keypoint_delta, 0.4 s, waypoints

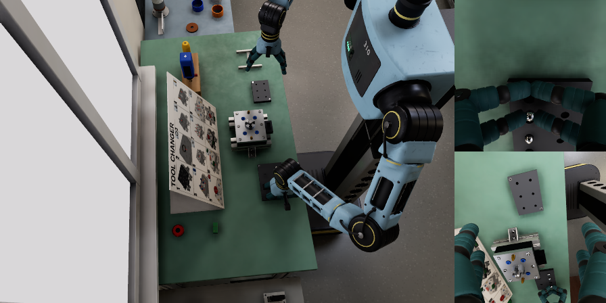R 117 1076 823, -2 99 -13, 99 0 -12, 112, tips 19 -66 131, 19 66 131, -19 66 131, -19 -66 131. L 160 1260 397, 0 100 0, -100 0 -8, 0, tips 19 6 108, 19 -6 108, -19 -11 109, -19 11 109. Base. Camera 2106, -2 91 41, 100 2 0

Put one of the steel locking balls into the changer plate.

Rt500500500i500500500m500500500r500500500 L500496499t500499499i500502498m500505497r500495497 B500500500
